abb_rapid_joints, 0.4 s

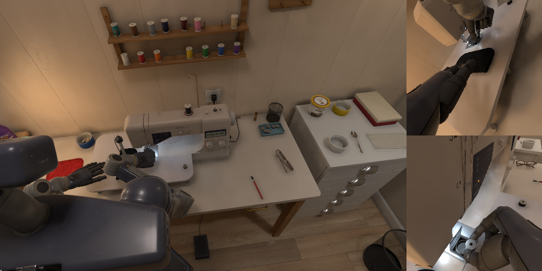R joints 15 28 -66 99 -24 -111 133, 491 -115 843, 56 9 -82, 13 -99 -2, 7, tips 15 31 124, 15 62 125, 7 45 64, -10 42 58, -22 41 52. L joints 34 -11 -25 128 30 -87 -49, 364 124 842, 15 -7 -99, -70 70 -15, 29, tips 56 -104 74, 27 -144 97, 4 -153 101, -18 -145 98, -40 -123 85. Torso joints 543. Base. Camera -173 -343 1749, 64 -5 -77, -12 -99 -4
T_ROB_R: MoveAbsJ [15.3,27.9,-66.1,98.9,-24.4,-111.3,133.4], vmax, fine, tool0;
T_ROB_R: g_MoveTo 7.5;
T_ROB_R: Set_thumb [15.2,30.8,124.0];
T_ROB_R: Set_index [15.3,61.5,125.4];
T_ROB_R: Set_middle [6.5,45.0,64.0];
T_ROB_R: Set_ring [-9.6,41.6,57.6];
T_ROB_R: Set_little [-21.6,40.9,51.9];
T_ROB_L: MoveAbsJ [34.1,-11.2,-25.4,128.1,29.8,-86.7,-49.3], vmax, fine, tool0;
T_ROB_L: g_MoveTo 29.4;
T_ROB_L: Set_thumb [55.7,-104.0,74.2];
T_ROB_L: Set_index [26.7,-143.7,97.0];
T_ROB_L: Set_middle [4.4,-153.2,101.5];
T_ROB_L: Set_ring [-17.5,-145.0,97.6];
T_ROB_L: Set_little [-39.7,-122.6,85.2];
Set_torso [542.9];
Set_base [0.0,0.0,0.0];

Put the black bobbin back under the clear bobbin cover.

T_ROB_R: MoveAbsJ [13.9,29.2,-64.8,96.6,-23.4,-110.1,133.9], vmax, fine, tool0;
T_ROB_R: g_MoveTo 0.0;
T_ROB_R: Set_thumb [16.0,36.8,122.6];
T_ROB_R: Set_index [16.6,55.6,123.0];
T_ROB_R: Set_middle [6.5,45.0,63.9];
T_ROB_R: Set_ring [-9.7,41.8,57.5];
T_ROB_R: Set_little [-21.3,40.9,51.8];
T_ROB_L: g_MoveTo 29.2;
T_ROB_L: Set_thumb [55.8,-104.2,74.3];
T_ROB_L: Set_index [26.9,-143.2,97.6];
T_ROB_L: Set_middle [4.4,-153.2,101.4];
T_ROB_L: Set_ring [-17.7,-144.6,97.9];
T_ROB_L: Set_little [-39.7,-122.5,85.3];
